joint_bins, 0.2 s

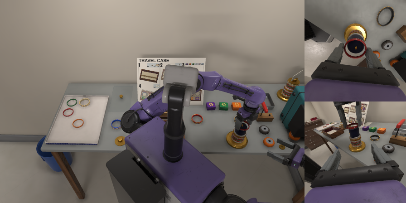R joints 82 45 73 59 152 92 -138, 583 -179 877, -8 98 -21, 100 8 0, 94. L joints 128 -12 29 67 4 -75 -49, 565 -4 906, 0 0 -100, 97 -26 0, 67. Torso joints 672. Base. Camera -271 -296 1858, 44 55 -71, 76 -65 -2

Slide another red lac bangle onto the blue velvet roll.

128 128 128 128 128 128 128 255 127 128 128 127 128 128 128 180 128 128 128 128
